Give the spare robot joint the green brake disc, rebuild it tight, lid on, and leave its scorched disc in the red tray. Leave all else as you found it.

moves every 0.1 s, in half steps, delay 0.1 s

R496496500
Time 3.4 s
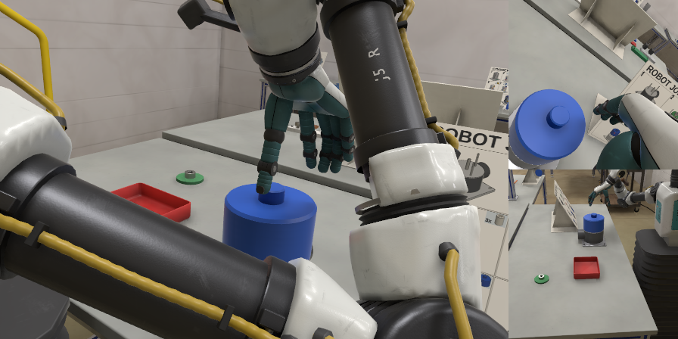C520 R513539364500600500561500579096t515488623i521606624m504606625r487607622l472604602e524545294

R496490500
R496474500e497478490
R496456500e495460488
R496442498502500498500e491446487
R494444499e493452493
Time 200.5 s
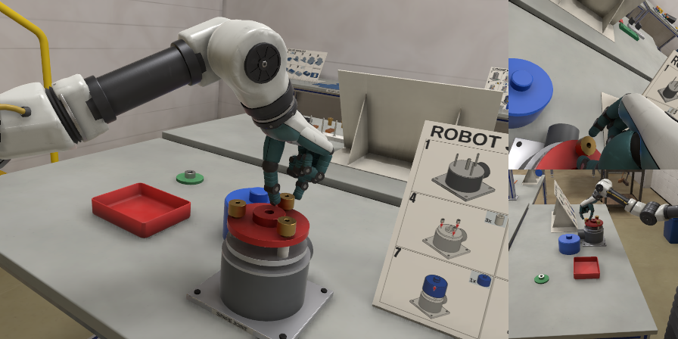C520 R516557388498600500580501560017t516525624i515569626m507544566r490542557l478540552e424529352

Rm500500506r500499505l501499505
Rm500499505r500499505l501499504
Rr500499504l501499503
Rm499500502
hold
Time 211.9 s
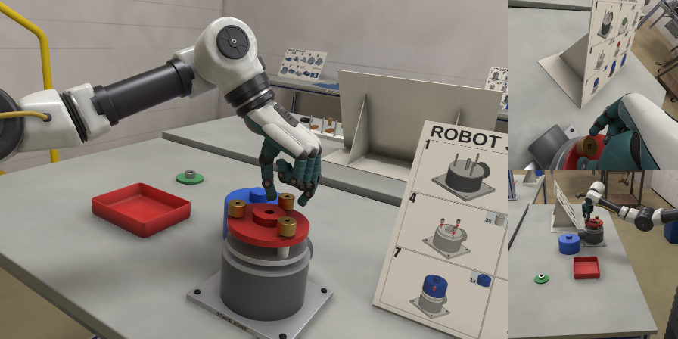C520 R517557388499600502595502468018t515524625i515570625m506544574r490540566l479539559e419532367

R496496500498552500500
R494496501498534500500
hold
R496496496500502500500
hold
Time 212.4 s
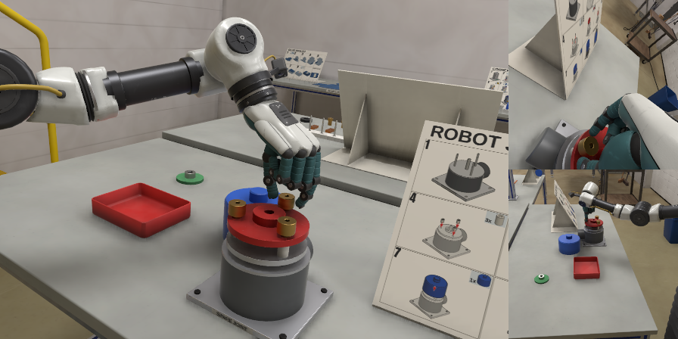C520 R517557388499600501581502442018t515524625i515570625m506544574r490540566l479539559e420523376

R496494498
R494498501
R492504499
R490508499
hold
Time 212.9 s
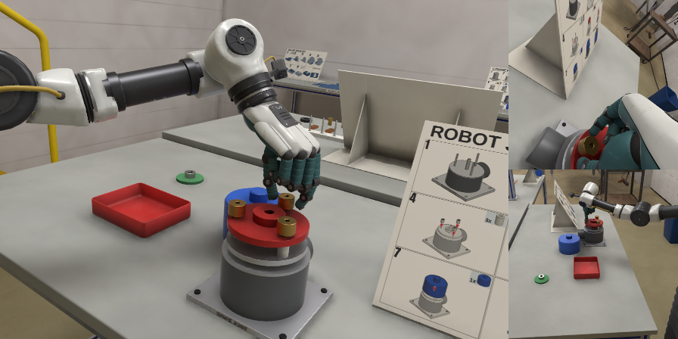C520 R516558388499600501581502442018t515524625i515570625m506544574r490540566l479539559e420523376

hold
hold
Rt500506500i500495500
R496496498
Ri500495500
Rt501504499i501496499
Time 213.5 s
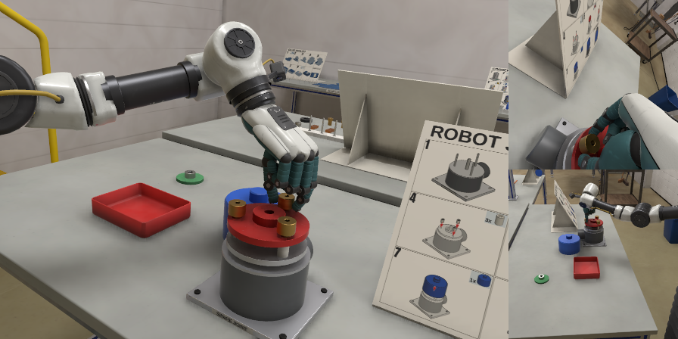C520 R516559388499600502581502442012t515529625i515567626m506544574r490540566l479539559e419524375

Rt501508498i501492498m500500497r500500497l500500498
Rt501504499i501496499
Rt500505499i500495499m500500497r500500497l500500497
Rt500506499i501494499m500500497r500500497
Rt500506498m500500497l500501498
Rm500500497r500501498l500501498
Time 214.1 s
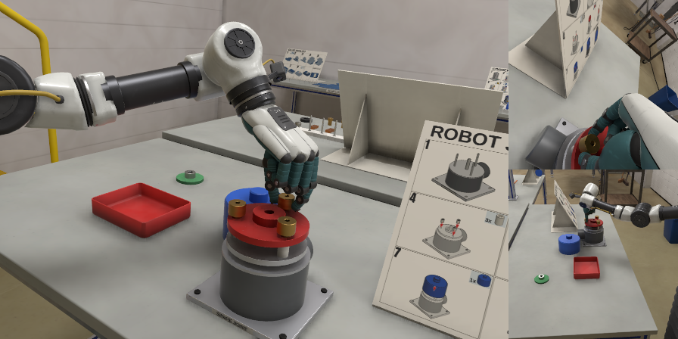C520 R516559388499600502581502442010t515530625i515565626m507544570r490540562l479539556e419524375

R496496498500496500500t500505499i500495499m500500497
R496494498500470500500t500504499m500500499r500501499
R496494498502442498500t500507498i501493498m500500499r500501499
R498496498502420498500t500506499i501494499l500501499
R498494498502412498500t500505499
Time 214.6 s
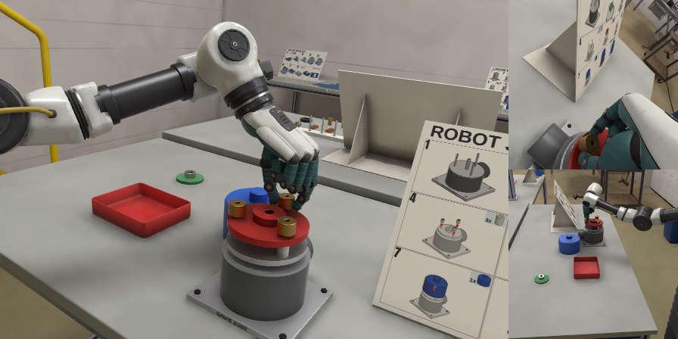C520 R516559388499600502593501464010t515530624i515565625m507544567r490541560l479540554e419530370

R498494500500410498500t500508498i501492498
R496494500500412498500t500508498i501493498m500500499r500501499l500500499
R496494500502434500500t500506498i501494498
R496494498502468500500t500505499i501495499
R496494500502492500500m500500501l501500501
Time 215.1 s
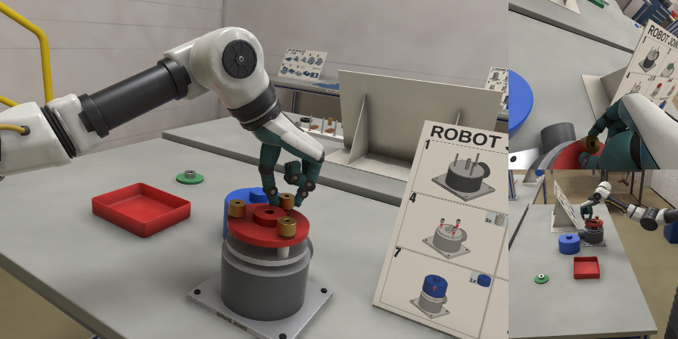C520 R516559388499600501595501530010t515530624i515565625m507544566r490542559l478541553e421535354

R496494500t500508498i501492498r500499500
Rt501510497i502490497m500500499r500500499l500500499
Rt501506498i501494498l500500499
Rt500501500i500499500m500500499r500501500
Rt500498500i500502500m500500501l500500501
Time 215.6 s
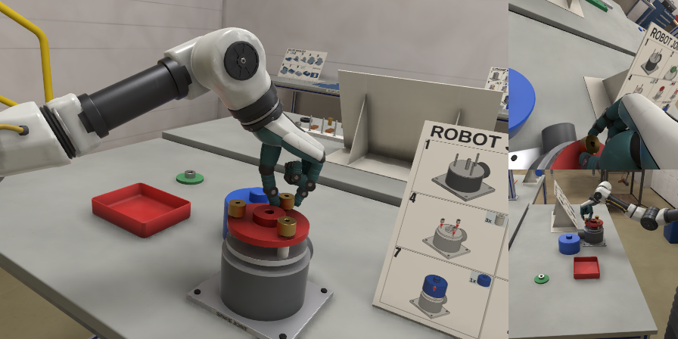C520 R516559388499600501595500531010t515530624i515565625m507544565r490542558l479541553e421535353

Rt500496500i500504500
Rt500494500i500506500m500500502r500499501
Ri500504500m500500504r500498503l500500502
Ri500501500m500500506r500498504
Rr500499505
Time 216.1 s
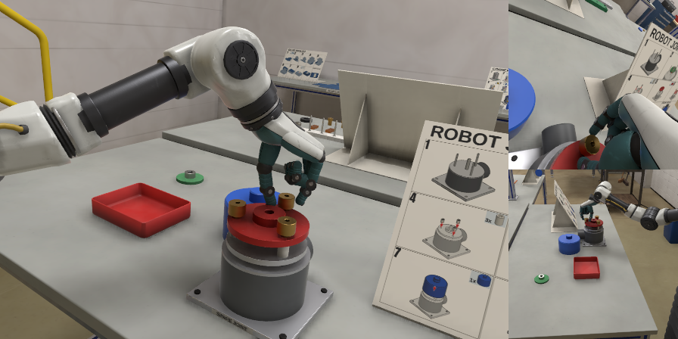C520 R516558388499600501595500531019t514524624i515571625m507544569r490541561l478541554e421535353

Rm499500504r500500504l501499504
hold
R496496498500510500500l501499503
R496496498500540500500m500500501
R496496500500572502500
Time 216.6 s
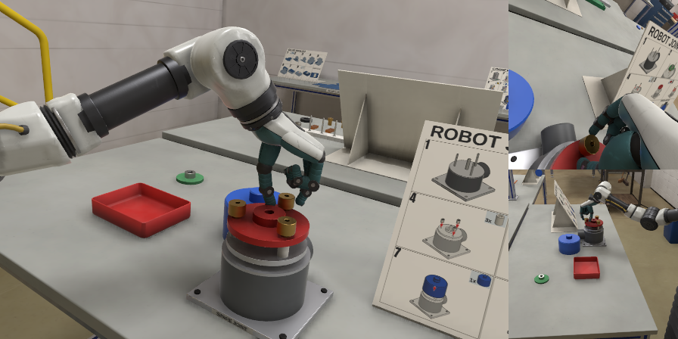C520 R516559388499600501596501526019t515523624i516570625m506543574r491541565l479539559e421535353

R494496503498588502500l500500501
R494494503498588500500r500500501
R496494500498582500500
R498494498498576500500
R496494500498556500500
